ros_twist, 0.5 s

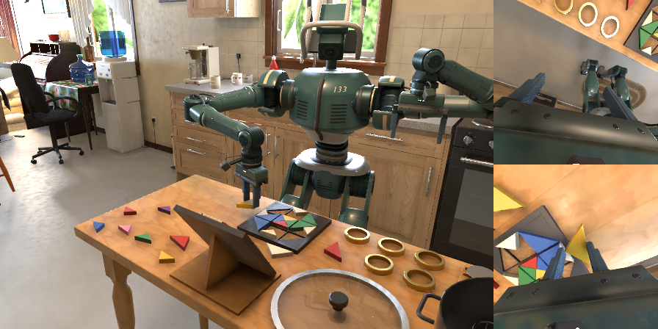R 428 -117 58, 0 0 -100, -46 -89 0, 41. L 255 318 282, 0 0 -100, 0 -100 0, 110. Base. Camera 1368 364 590, -82 -44 -36, -46 89 -1

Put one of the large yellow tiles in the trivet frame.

right_twist: {linear: {x: -0.065, y: 0.118, z: -0.001}, angular: {x: 0.01, y: 0.01, z: -0.68}}
right_gripper: {position: 0.039}
left_twist: {linear: {x: 0.000, y: 0.000, z: 0.000}, angular: {x: 0.00, y: 0.00, z: 0.00}}
left_gripper: {position: 0.110}
cmd_vel: {linear: {x: 0.000, y: 0.000}, angular: {z: 0.000}}
